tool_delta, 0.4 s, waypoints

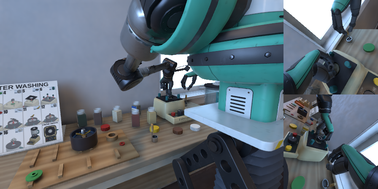R 306 193 942, -26 96 2, -96 -26 6, 10, tips 15 35 124, 21 59 125, 4 60 125, -12 60 122, -27 62 109. L 168 219 865, 0 100 0, -4 0 -100, 22, tips 15 -29 124, 24 -65 125, 7 -66 125, -10 -42 56, -22 -42 51. Base. Camera 343, -1 24 97, 100 3 0

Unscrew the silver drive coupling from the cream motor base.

R501500500500500500501t500500500i500500500m500500500r500500500l500500500 L500500497501500500484t504468487i498516494m499517492r500500501l501501501
